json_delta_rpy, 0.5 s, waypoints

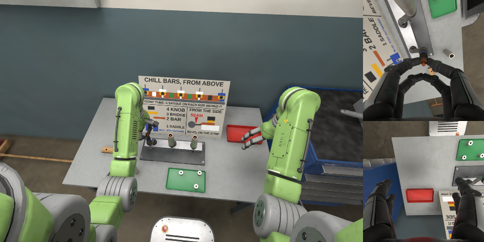R 439 -291 1042, 0 0 -100, 0 100 0, 126, tips 18 -74 147, 18 74 147, -18 74 147, -18 -74 147. L 482 215 982, 0 1 -100, -95 32 0, 7, tips 18 11 145, 18 -11 145, -18 -5 142, -18 4 142. Base. Head 5 55. Camera 106 7 1646, 57 5 -82, 9 -100 0

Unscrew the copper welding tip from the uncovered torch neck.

{"right": {"position": {"x": -0.3, "y": -0.7, "z": -0.1}, "rotation": {"roll": 0.0, "pitch": -0.1, "yaw": 0.0}}, "left": {"position": {"x": -6.0, "y": -0.5, "z": 2.0}, "rotation": {"roll": -0.1, "pitch": 0.0, "yaw": 21.7}, "grip": 0.00, "thumb": {"thumb_x": 0.4, "thumb_y": -29.8, "thumb_z": -18.4}, "index": {"index_x": -1.0, "index_y": 42.0, "index_z": -31.0}, "middle": {"middle_x": 0.0, "middle_y": 33.6, "middle_z": -24.2}, "ring": {"ring_x": 0.0, "ring_y": -33.0, "ring_z": -24.1}}, "base": {"forward": -0.1, "left": -0.3, "turn_left": 0.0}, "head": {"pan": 0.1, "tilt": 0.0}}
